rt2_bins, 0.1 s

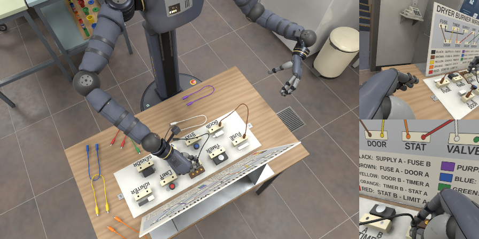R 642 -242 63, 1 61 -79, 100 -3 -2, 0, tips 15 37 125, 15 59 127, 7 43 68, -10 41 60, -21 40 55. L 539 236 140, -15 -79 -59, -96 25 -9, 96, tips 15 12 123, 21 -106 124, 4 -106 125, -13 -107 122, -28 -104 102. Camera 941 -442 1131, -42 20 -89, 51 86 -4

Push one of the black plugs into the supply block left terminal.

0 128 128 127 130 126 128 255 128 128 128 128 128 128 128 128 128 128 128 128 128 128 128 128 128 128 128 128 128 0 128 128 128 128 128 128 128 128 128 128 128 128 128 128 128
